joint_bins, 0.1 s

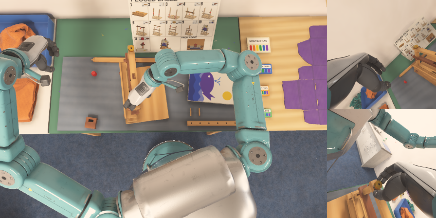R joints 92 27 -70 106 109 -64 -32, 385 34 334, 6 20 -98, -30 94 17, 31, tips 14 24 124, 23 70 125, 6 70 125. L joints 114 37 -62 74 85 -95 13, 560 223 508, 0 0 -100, -91 42 0, 33, tips 15 -23 125, 24 -70 125, 7 -71 126. Torso joints 331. Base. Camera 188 13 1154, 16 -7 -98, -38 -93 0

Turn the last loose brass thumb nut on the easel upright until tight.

128 114 131 107 139 101 86 83 128 128 128 128 128 128 128 128 128 128 128 128 128 128 128 128 88 128 128 128 128 128 128 128 128 128 128 128 128 128
